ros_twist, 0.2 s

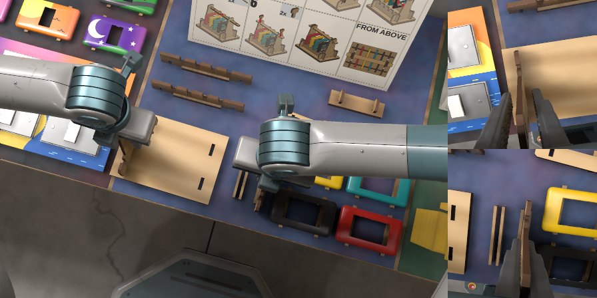R 439 -36 54, 0 0 -100, -1 -100 0, 6. L 436 229 69, 0 0 -100, -3 -100 0, 30. Base. Camera 269 17 1001, 21 4 -98, 27 -96 2

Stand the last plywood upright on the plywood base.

right_twist: {linear: {x: 0.000, y: 0.000, z: 0.000}, angular: {x: 0.00, y: 0.00, z: 0.00}}
right_gripper: {position: 0.000}
left_twist: {linear: {x: 0.001, y: -0.001, z: 0.218}, angular: {x: 0.00, y: 0.00, z: 0.00}}
left_gripper: {position: 0.030}
cmd_vel: {linear: {x: 0.000, y: 0.000}, angular: {z: 0.00}}
